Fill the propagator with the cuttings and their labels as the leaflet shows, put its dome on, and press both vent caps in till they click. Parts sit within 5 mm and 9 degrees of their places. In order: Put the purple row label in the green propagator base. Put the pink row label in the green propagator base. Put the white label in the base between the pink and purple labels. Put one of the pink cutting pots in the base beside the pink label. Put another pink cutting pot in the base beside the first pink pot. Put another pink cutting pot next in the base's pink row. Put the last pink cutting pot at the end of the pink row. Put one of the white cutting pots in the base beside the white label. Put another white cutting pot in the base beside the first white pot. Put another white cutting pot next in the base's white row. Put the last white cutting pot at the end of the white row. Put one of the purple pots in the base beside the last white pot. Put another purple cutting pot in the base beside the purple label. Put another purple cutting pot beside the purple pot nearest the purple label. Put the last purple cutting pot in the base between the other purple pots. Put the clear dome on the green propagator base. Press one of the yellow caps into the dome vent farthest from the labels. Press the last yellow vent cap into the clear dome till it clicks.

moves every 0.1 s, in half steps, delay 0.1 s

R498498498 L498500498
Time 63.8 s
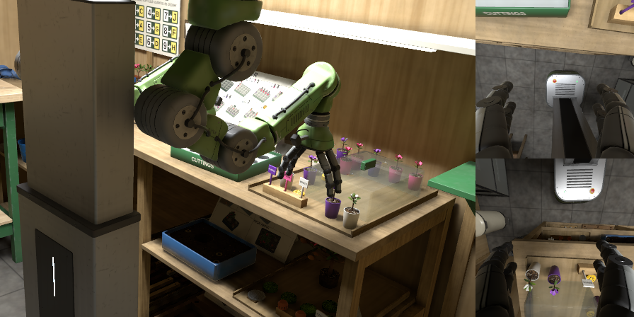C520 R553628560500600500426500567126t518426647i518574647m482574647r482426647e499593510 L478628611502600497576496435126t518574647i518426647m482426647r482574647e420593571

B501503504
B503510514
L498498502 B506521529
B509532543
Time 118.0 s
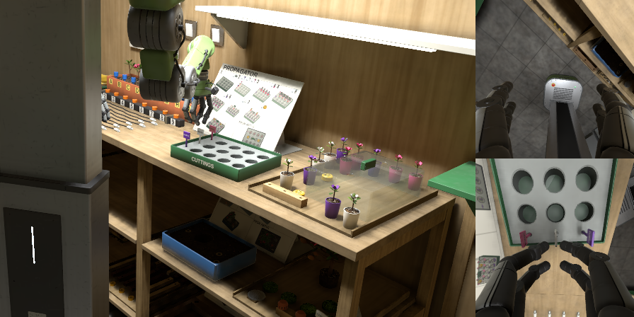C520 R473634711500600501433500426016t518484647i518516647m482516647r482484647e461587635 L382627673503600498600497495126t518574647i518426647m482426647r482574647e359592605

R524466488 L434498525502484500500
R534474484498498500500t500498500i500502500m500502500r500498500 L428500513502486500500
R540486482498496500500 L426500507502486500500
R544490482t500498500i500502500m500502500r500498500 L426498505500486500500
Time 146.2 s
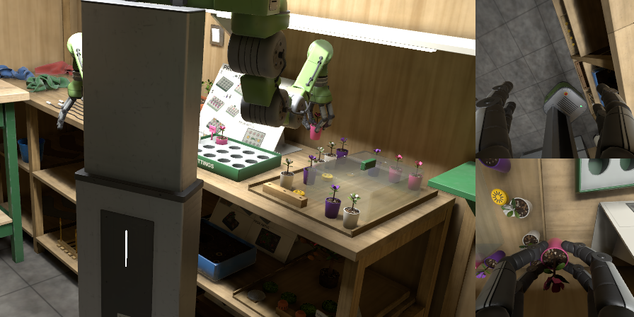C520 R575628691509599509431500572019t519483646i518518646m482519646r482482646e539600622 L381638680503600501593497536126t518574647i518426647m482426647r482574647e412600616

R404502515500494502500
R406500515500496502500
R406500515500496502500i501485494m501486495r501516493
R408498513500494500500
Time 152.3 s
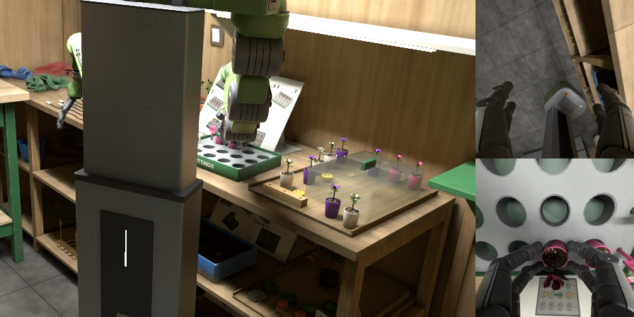C520 R509651702509599509425501566037t519474646i518527647m482528646r482473646e509613622 L380638680504600501593496536126t518574647i518426647m482426647r482574647e412600616

R502444498
R510430496m500498500
R522422494
R546436484
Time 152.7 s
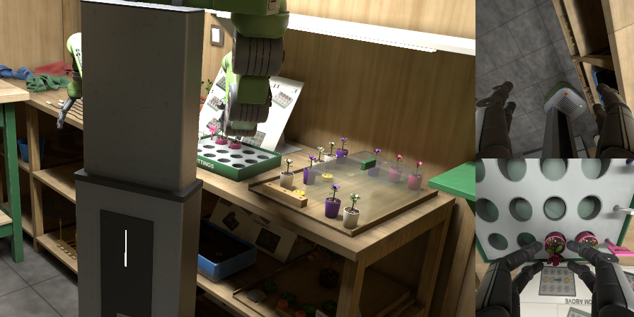C520 R510640702509599510425500566037t518474646i518527647m482528646r482473646e509609624 L380638680504600501593496536126t518574647i518426647m482426647r482574647e412600616

R572468475
R594492467500502500500
R600498465500504500500t500499500i500501500m500501500r500499500
R598498463500504500500
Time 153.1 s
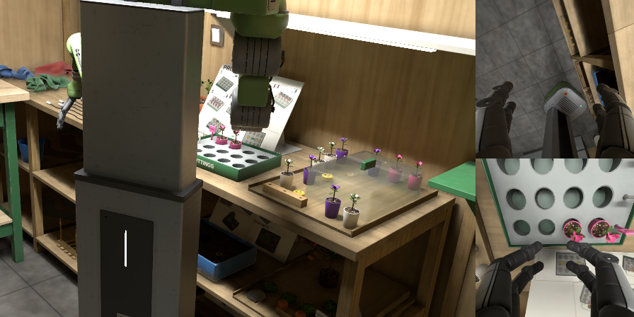C520 R523632698509599510425500566037t518474646i518527647m482527646r482473646e515606622 L380638680504600501593496536126t518574647i518426647m482426647r482574647e412600616

R596498463498504500500
R594498465498504498500
R594498467500506498500t500499500i500501500r500499500
R596498467
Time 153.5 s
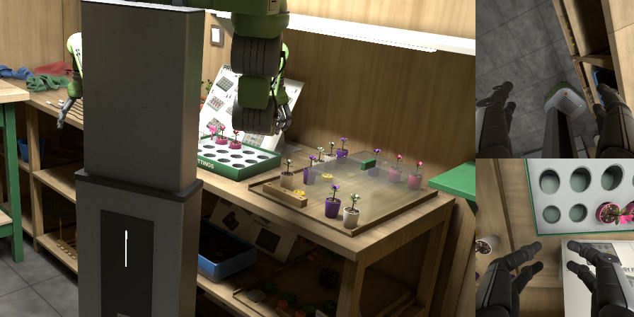C520 R543632691508599509427500568039t518473646i518527647m482527646r482472646e524606617 L381638680504600501593496536126t518574647i518426647m482426647r482574647e412600616

R598500469500504500500m500501500
R596500469500504500500
R594498469500506498500t500499500i500501500r500499500
R594498467500506498500
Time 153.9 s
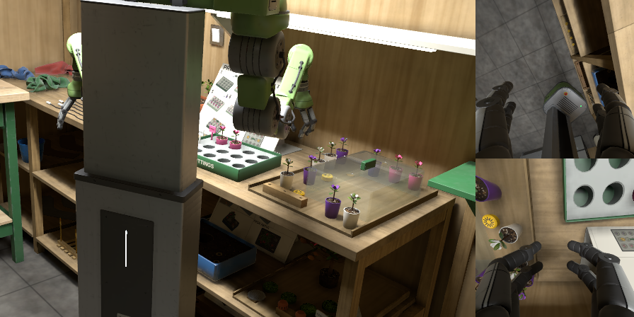C520 R563632685508599509429499570040t518472646i518528647m482528646r482472646e532606615 L381638680504600501593496536126t518574647i518426647m482426647r482574647e412600616

R594498465
R596498465500504500500
R596498465500504498500
R596498467500506498500
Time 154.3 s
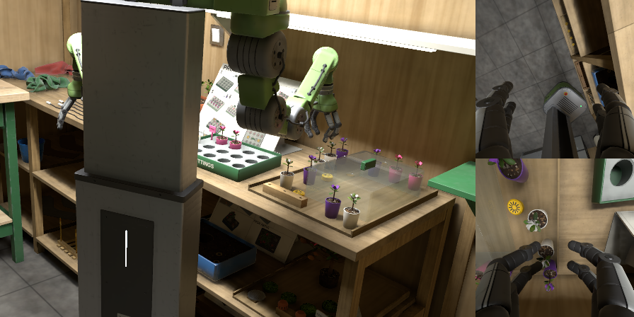C520 R583632679509599509431500573042t518471646i518529647m482528646r482471646e541605613 L381638680504600501593496536126t518574647i518426647m482426647r482574647e412600616

R596498465
R596498465500504498500
R596496465502504498500
R596496465502506498500
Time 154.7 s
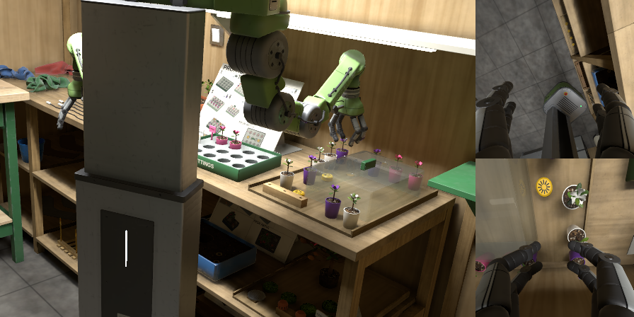C520 R603632672509599508433500575042t518471646i518529647m482528646r482471646e552602612 L381638680504600501593496536126t518574647i518426647m482426647r482574647e412600616

R596498465
R594498465
R594498467500502498500
R584498469
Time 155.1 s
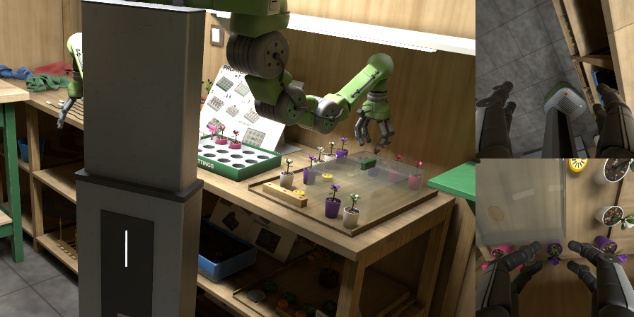C520 R623632666510599508435500576042t518471646i518529647m482528646r482471646e563597611 L381637679504600501593496536126t518574647i518426647m482426647r482574647e412600616

R572498475
R554502481
R538506484
R522508490
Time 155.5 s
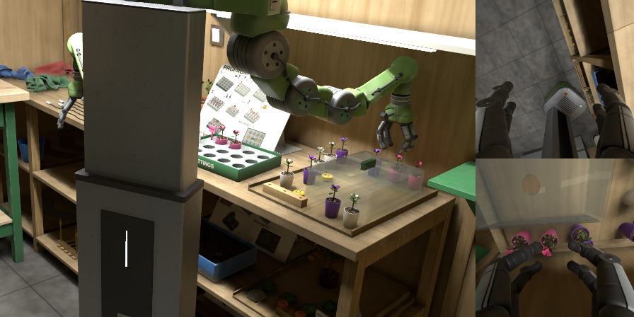C520 R639632660510599508436500577042t518471646i518529647m482528646r482471646e572590610 L381637679503600501593496536126t518574647i518426647m482426647r482574647e412600616

hold
hold
R496498498
hold
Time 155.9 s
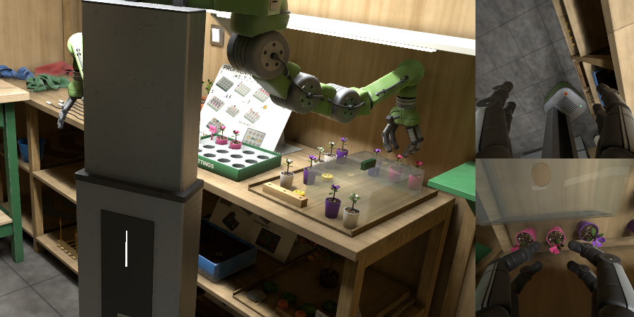C520 R642634659510599508436500577042t518471646i518529647m482528646r482471646e574589609 L381637679503600501593497536126t518574647i518426647m482426647r482574647e412600616

R496502498
R496506500
R496514500
R496520500
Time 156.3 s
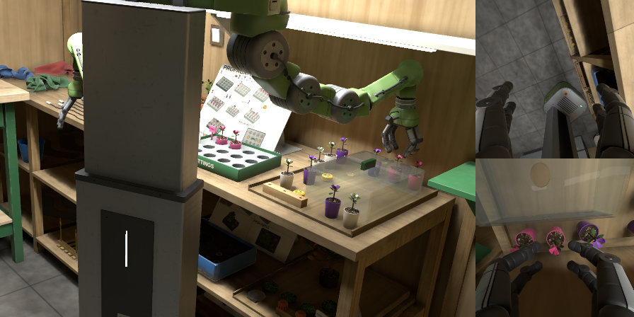C520 R642634659511599508436500577042t518471646i518529647m482528646r482471646e574589609 L381637679503600501593497536126t518574647i518426647m482426647r482574647e412600616

R496528498
R496532496500500502500
R496536496
R498538498
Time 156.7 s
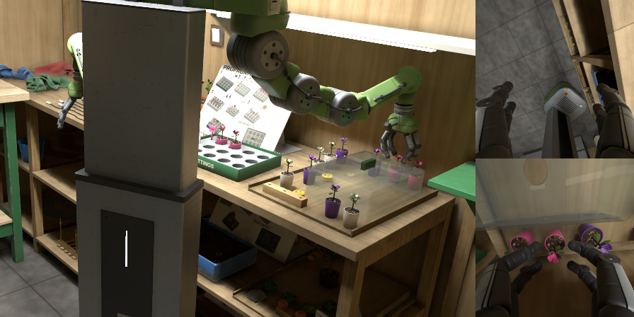C520 R642640659510599508436500577042t518471646i518529647m482528646r482471646e573591609 L381637679503600501593497536126t518574647i518426647m482426647r482574647e412600616

R500536500
R500530500500498500500
R498520498
R498514498
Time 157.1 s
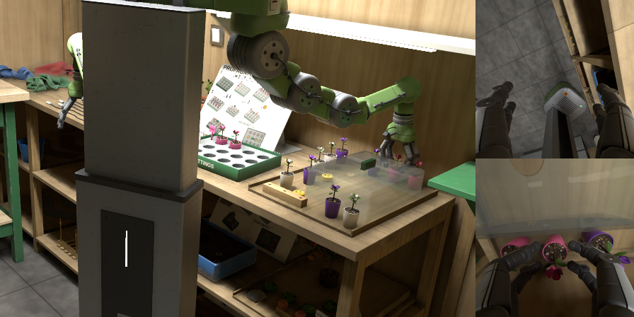C520 R642648659509599508436500577042t518471646i518529647m482528646r482471646e573592609 L381637679503600501593497536126t518574647i518426647m482426647r482574647e412600616

R498508498
hold
hold
hold
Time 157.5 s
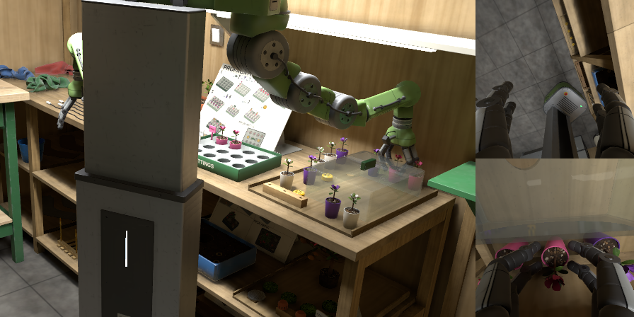C520 R642650659509599508435500576042t518471646i518529647m482528646r482471646e573593609 L381637679503600501593497536126t518574647i518426647m482426647r482574647e412600616

Rt500506500i500494500m500495500r500506500
Rt500511500i500488500m500489500r500511500
Rt500512500i500488500m500489500r500512500
Rt500510500i500489500m500489500r500511500
Rt500502498i500496498m500497498r500504498
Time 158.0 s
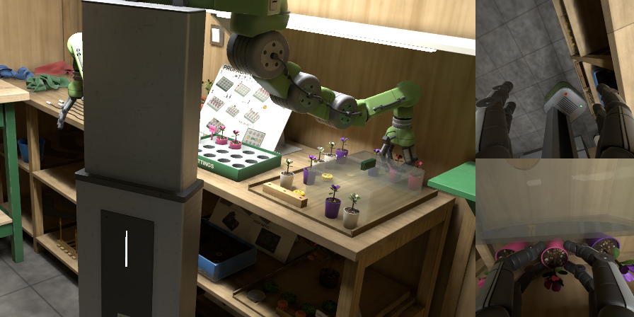C520 R642650659509599508435500576025t518480647i518520647m482521646r482479647e573593609 L381637679503600501593497536126t518574647i518426647m482426647r482574647e412600616

Rt500506497i500490495m500490496r500509496
Rt500510495i500484492m500485493r500514493
Ri500486494
Ri500487495m500487495
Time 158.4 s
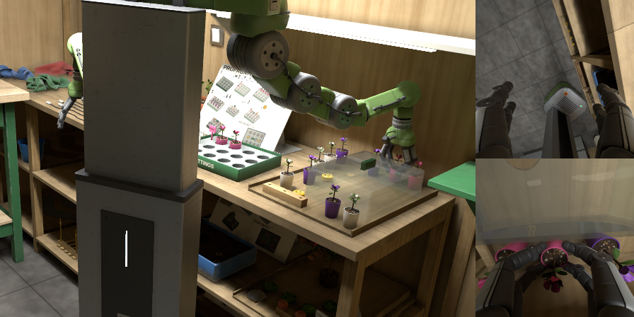C520 R642650659509599508435500576021t519481646i518518646m482519646r482481646e573593609 L381637679503600501593497536126t518574647i518426647m482426647r482574647e412600616

Rm500488496
hold
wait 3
R496496500
R494496500
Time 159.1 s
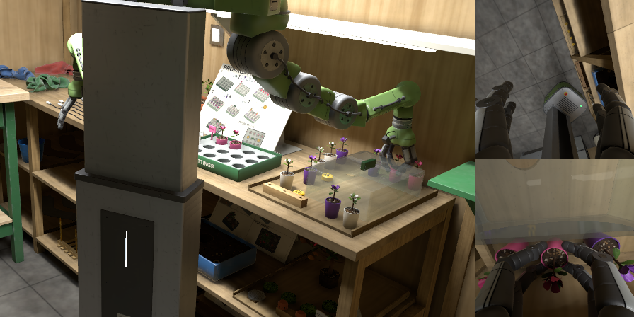C520 R642650659509599508435500576021t519482646i518518646m482518645r482481645e573593609 L381637679503600501593497536126t518574647i518426647m482426647r482574647e412600616

hold
hold
hold
R498486498
R498472498
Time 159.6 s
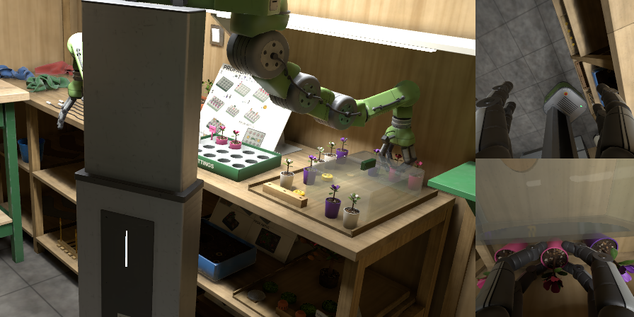C520 R641650660509599508435500576021t519482646i518518646m482518645r482481645e572594609 L381637679503600501593497536126t518574647i518426647m482426647r482574647e412600616

R498452498
R498438498
R498420498
R492412500
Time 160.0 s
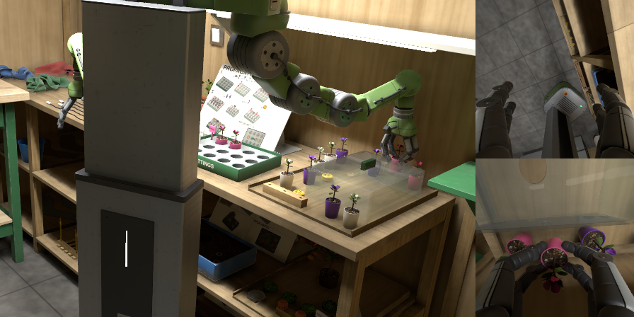C520 R641640659509599508435500576021t519482646i518518646m482518645r482481645e573592609 L381637679503600501593497536126t518574647i518426647m482426647r482574647e412600616

R466428506
R438456515
R416480521
R408490525500498500500
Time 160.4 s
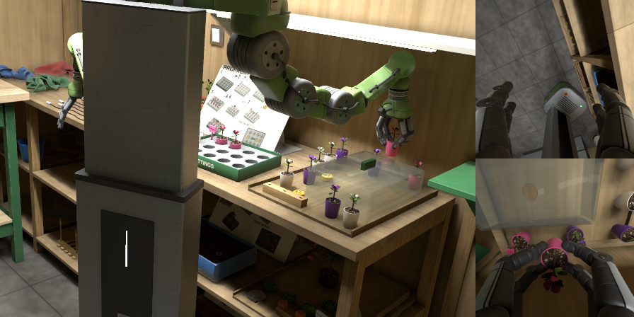C520 R634628662510599509435500576020t519482646i518518646m482518645r482482645e570591610 L381637679503600501593497536126t518574647i518426647m482426647r482574647e412600616

R404498525500496502500
R404500523498494502500
R408502523498494502500
R410506523
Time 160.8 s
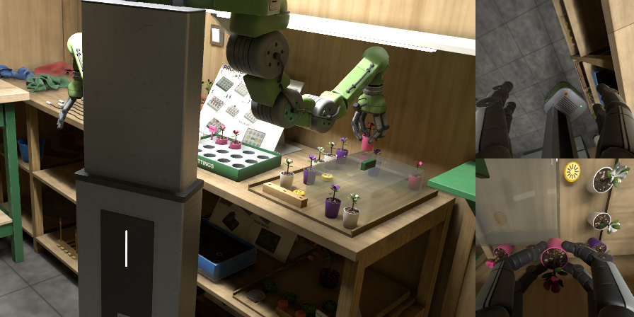C520 R614627667510599509433500574020t519482646i518518646m482518645r482482645e560598611 L381637680503600501593497536126t518574647i518426647m482426647r482574647e412600616

R410504525500496502500
R408502525500496502500
R406500525500494502500
R406502525
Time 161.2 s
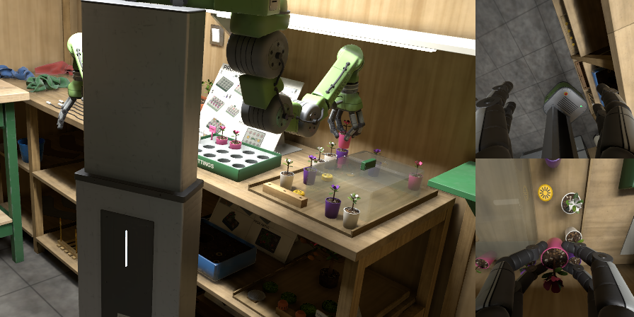C520 R596628672509599510431499573020t519482645i518518646m482518645r482482645e549602611 L381637680503600501593497536126t518574647i518426647m482426647r482574647e412600616

R406500525498496500500
R406500525498496500500
R406500525500494502500
R408500523i501487496m501488496r501512496
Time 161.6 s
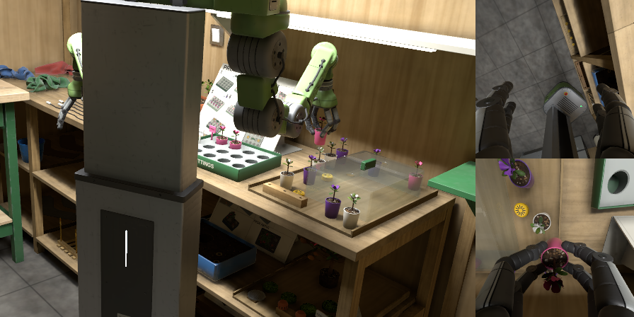C520 R577628678509599509429500570020t519482645i518518646m482518645r482482645e539603611 L381638680503600501593497536126t518574647i518426647m482426647r482574647e412600616

R410498523500496502500
R410500521500496500500
R410502521500494500500
R410502521
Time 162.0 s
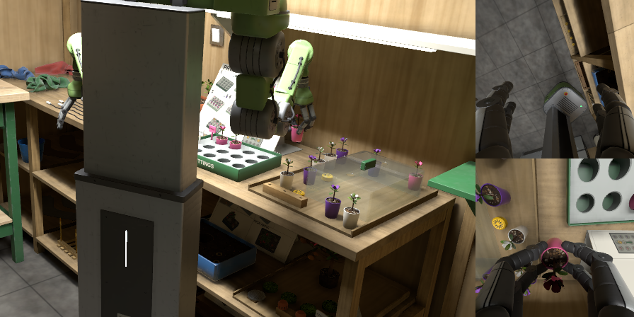C520 R558628683509599510427500568020t519482645i518518646m482518645r482482645e530603611 L381638680503600501593497536126t518574647i518426647m482426647r482574647e412600616

R410500521500496502500
R408500521500496502500
R408500521
R410502521
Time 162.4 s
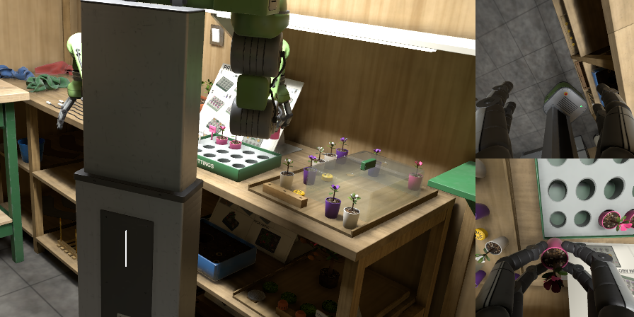C520 R539629687509599510425500566020t519482645i518518646m482518645r482482645e522603613 L381638680503600501593497536126t518574647i518426647m482426647r482574647e412600616

R418518521
R432536517t499508497i501487495m501488496r501512496
R458552512
R480556504
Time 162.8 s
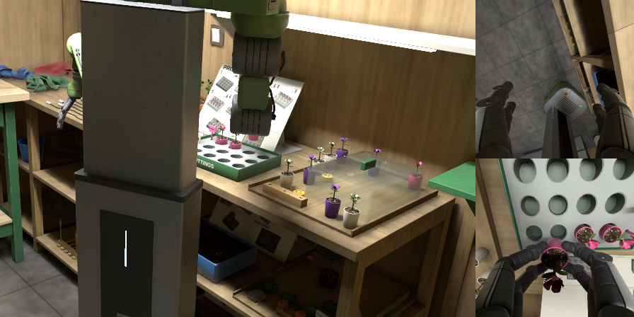C520 R523634692508599509425500566020t519482645i518518646m482518645r482482645e515605616 L380638680504600501593496536126t518574647i518426647m482426647r482574647e412600616

R494548500i501487495m501488496r501512496
R498534498i501487495m501488496r501512496
R500518496i501487495m501488496r501512496
Ri501487495m501488496r501512496
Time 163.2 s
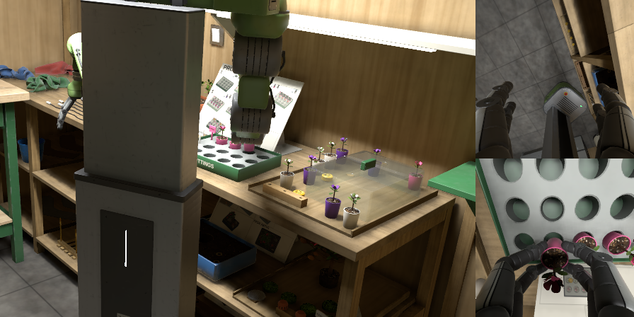C520 R521643693508599509425500566020t519482645i518518646m482518645r482482645e514612615 L381638680504600501593496536126t518574647i518426647m482426647r482574647e412600616

Ri501487495m501488496r501512496
Ri501487496m501488496r501512496
Ri501487496m501488496r501512496
Ri501487495m501488496r501512496
R502500498i501487495m501488496r501512496
R504500498i501487495m501488496r501512496
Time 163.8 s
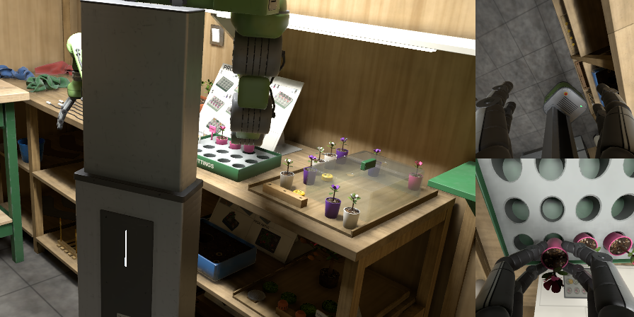C520 R521644692508599510425500566020t519482646i518518646m482518645r482482645e514613615 L380638680504600501593496536126t518574647i518426647m482426647r482574647e412600616

Ri501487495m501488496r501512496
Ri501487495m501488496r501512496
Ri502487495m502488496r502512496
Ri502487495m502488496r502512496
Ri502487495m502488496r502512496
R502500496i502487495m502488496r502512496
R502504496i502487495m502488495r502512496
R502508494i502487495m502488495r502512496
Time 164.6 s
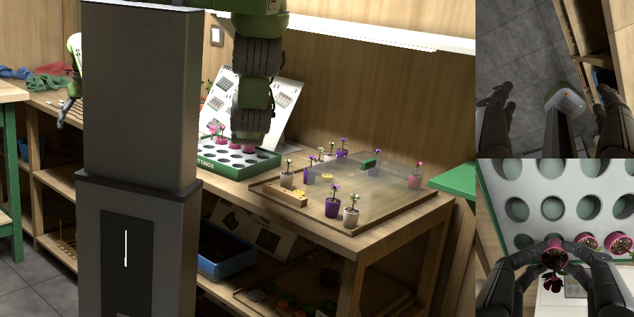C520 R521644692508599510425500566020t519482646i518518646m482518645r482482645e514613615 L380638680504600501593496536126t518574647i518426647m482426647r482574647e412600616

R502508494i502487495m502488496r502512496
R502510494i502488495m502488496r502512496
R502510496i502488495m502488496r502512496
R502512498i502488496m502488496r502512497
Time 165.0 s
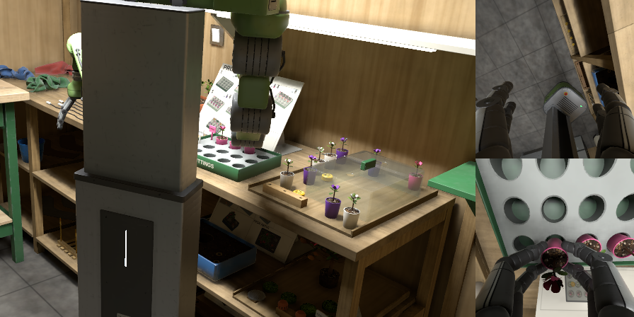C520 R522646692508599510425500566020t519482646i518518646m482518645r482482645e514615614 L380638680504600501593496536126t518574647i518426647m482426647r482574647e412600616

R502510498i502487496m502488496r502512496
R502510496i502488496m502488496r502512496
R500510498i502487496m502488496r502512496
R500510498i502487496m502488496r502512496
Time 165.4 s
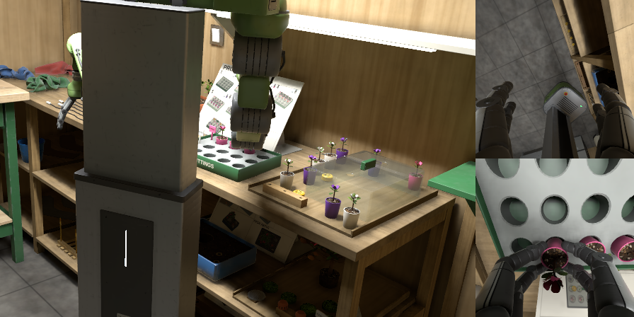C520 R522649692508599510425500566020t519482646i518518646m482518645r482482646e514616613 L380638680504600501593496536126t518574647i518426647m482426647r482574647e412600616

R500510498i502487496m502488496r502512496
R502510498i502487495m502488496r502512496
R500512498i502487495m502488496r502512496
R502510496i502487495m502488496r502512496
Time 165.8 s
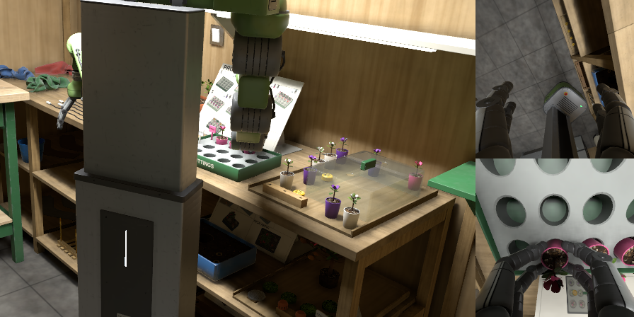C520 R522651692508599510425500566020t519482646i518518646m482518645r482482646e514617613 L380638680504600501593496536126t518574647i518426647m482426647r482574647e412600616

R502508496i502488496m502488496r502512496
R502498496i502488496m502488496r502512496
Ri502488496m502488496r502512496
Ri502488496m502488496r502512496
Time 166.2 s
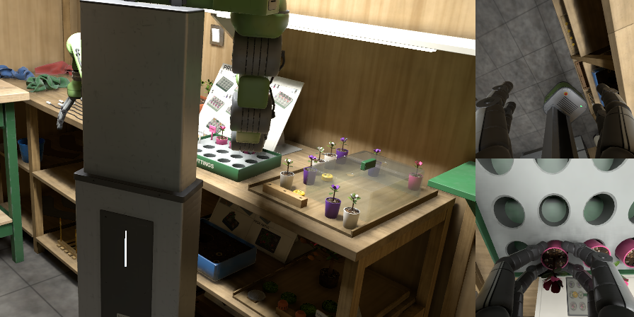C520 R522652692508599510425500566020t519482645i518518646m482518645r482482646e514617613 L380638679504600501593496536126t518574647i518426647m482426647r482574647e412600616

Ri502488496m502488496r502512496
Ri502488496m502488496r502512496
Ri502488496m502488496r502512496
Rt499504498i501494498m501494498r501506498
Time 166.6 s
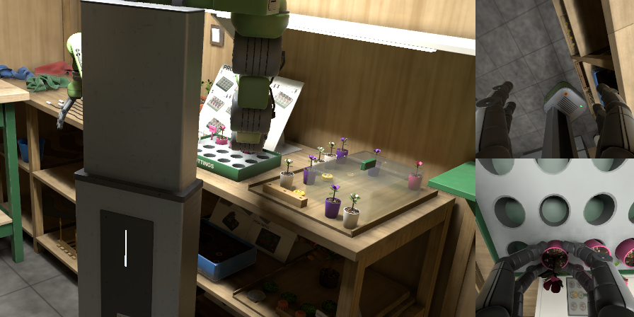C520 R522652692508599510425500566020t519482645i518518646m482518645r482482646e514617613 L380638680504600501593496536126t518574647i518426647m482426647r482574647e412600616

Rt500499500i500499500m500499500r500501500
Ri500501500m500501500r500499500
Rt500499500i500502500m500502500r500499500
Rt500498500i500502500m500502500r500498500
Rt500497500i500503500m500503500r500497500
